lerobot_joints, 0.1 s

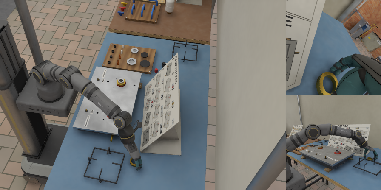R joints 32 54 5 52 -29 42 41, 599 -349 -3, 0 -1 -100, 57 -82 1, 60, tips 13 3 104, 20 75 106, 5 76 105. Torso joints 459. Base. Camera 713 -1008 1229, -9 65 -76, 98 17 3
{"j1.pos": 32.1, "j2.pos": 54.3, "j3.pos": 4.8, "j4.pos": 52.3, "j5.pos": -28.7, "j6.pos": 41.9, "j7.pos": 40.8, "grip.pos": 74, "thumb_x.pos": 12.7, "thumb_y.pos": 3.2, "thumb_z.pos": 104.4, "index_x.pos": 19.6, "index_y.pos": 75.4, "index_z.pos": 105.5, "middle_x.pos": 5.5, "middle_y.pos": 75.5, "middle_z.pos": 104.8, "t1.pos": 459.4, "forward.pos": 0.0, "left.pos": 0.0, "turn_left.pos": 0.0}

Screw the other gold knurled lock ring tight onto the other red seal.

{"j1.pos": 32.1, "j2.pos": 54.3, "j3.pos": 4.8, "j4.pos": 52.3, "j5.pos": -28.7, "j6.pos": 41.9, "j7.pos": 40.8, "grip.pos": 63, "thumb_x.pos": 12.7, "thumb_y.pos": 8.4, "thumb_z.pos": 104.4, "index_x.pos": 19.6, "index_y.pos": 71.5, "index_z.pos": 105.5, "middle_x.pos": 5.5, "middle_y.pos": 70.3, "middle_z.pos": 104.8, "t1.pos": 459.5, "forward.pos": 0.0, "left.pos": 0.0, "turn_left.pos": 0.0}
